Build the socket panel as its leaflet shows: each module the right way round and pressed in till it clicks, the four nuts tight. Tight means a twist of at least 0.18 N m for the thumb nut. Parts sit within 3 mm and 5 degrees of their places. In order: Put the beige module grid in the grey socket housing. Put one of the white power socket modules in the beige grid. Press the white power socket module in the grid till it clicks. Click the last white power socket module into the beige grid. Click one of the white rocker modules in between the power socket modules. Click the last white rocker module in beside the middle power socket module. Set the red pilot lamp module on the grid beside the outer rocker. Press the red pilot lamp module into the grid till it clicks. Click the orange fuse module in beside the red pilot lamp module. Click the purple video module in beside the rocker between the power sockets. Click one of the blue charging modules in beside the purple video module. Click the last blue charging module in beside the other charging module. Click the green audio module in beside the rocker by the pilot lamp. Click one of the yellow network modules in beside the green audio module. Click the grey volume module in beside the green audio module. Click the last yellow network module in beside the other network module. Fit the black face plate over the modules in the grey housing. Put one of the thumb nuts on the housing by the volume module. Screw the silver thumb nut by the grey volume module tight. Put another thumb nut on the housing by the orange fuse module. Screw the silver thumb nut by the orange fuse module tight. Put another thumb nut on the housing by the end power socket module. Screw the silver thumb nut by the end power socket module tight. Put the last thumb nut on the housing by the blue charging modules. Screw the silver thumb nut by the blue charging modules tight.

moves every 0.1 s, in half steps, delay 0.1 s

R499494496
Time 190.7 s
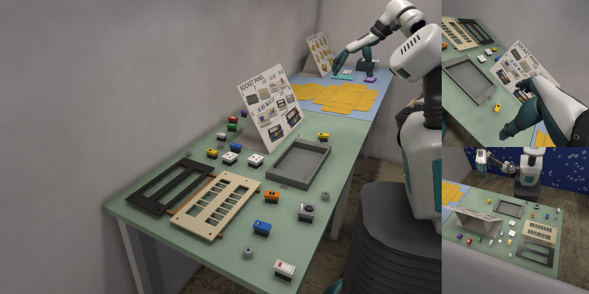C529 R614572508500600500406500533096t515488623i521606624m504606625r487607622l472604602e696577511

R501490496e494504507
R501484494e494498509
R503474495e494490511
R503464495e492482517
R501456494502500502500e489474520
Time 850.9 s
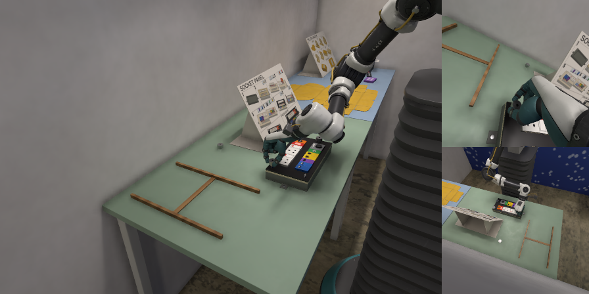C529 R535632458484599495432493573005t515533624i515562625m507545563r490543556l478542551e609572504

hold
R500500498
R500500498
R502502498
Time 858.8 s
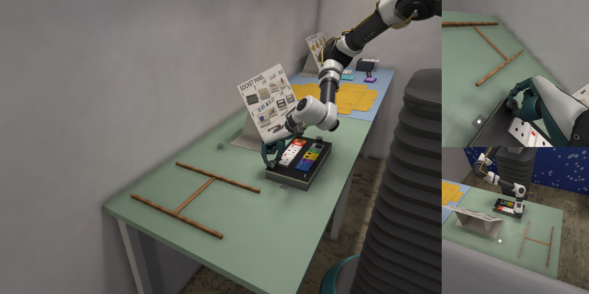C529 R537633460500600500407500536001t503535624i529558625m507544568r490541561l478541555e600557516

Rt512509498i494489495m500500501
Rt512510497i494488495
Rt512511497i493488495
Rt513512496
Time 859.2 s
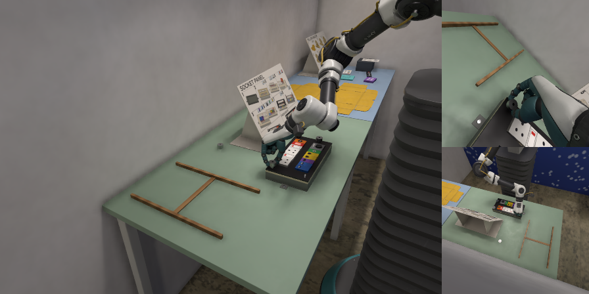C529 R537633460500600500407500536004t505533625i526560626m507544569r490541562l479541555e600557516

Rt512513495i494486494
R502498498t512515495
Ri497485495r500500501
Rt504500500i497500500
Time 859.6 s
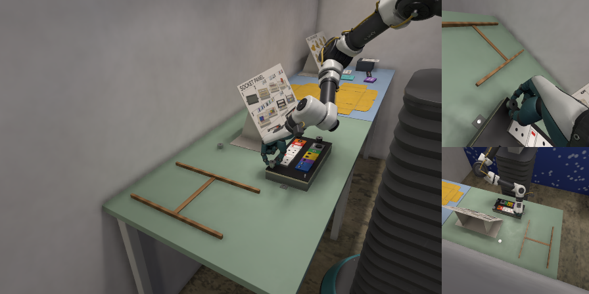C529 R537633460500600500407500536009t512529625i518563626m507544569r490541562l479541555e600557516

Rt501498499i498503499
Rt500496499i499504499
Rt498497499i502503499
Rt492499500i507501500
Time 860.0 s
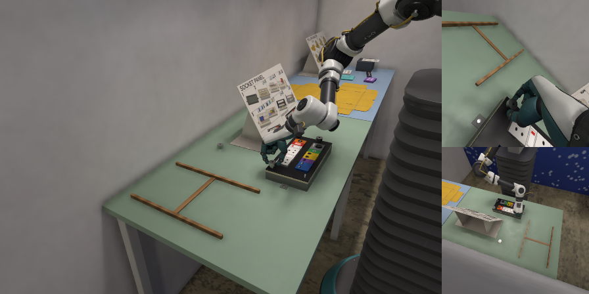C529 R537633460500600500407500536013t515527624i515566625m507544569r490541563l479541556e600557516

Rt487503500i512497500
Rt486507500i513493500
Rt492508500i508492500
Rt501511500i500490499
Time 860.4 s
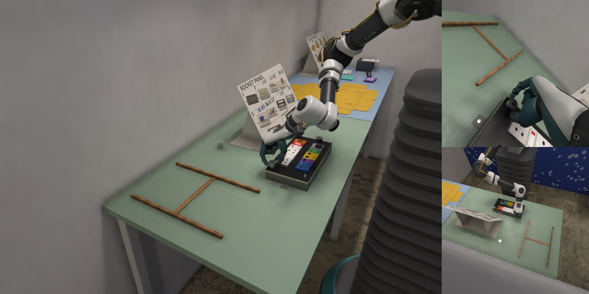C529 R537633460500600500407500536012t503528624i527564625m507544569r490541563l479541556e600557516

Rt509514499i494486497
Rt512514498i492484495
Rt512508499i493487496
Rt512508498
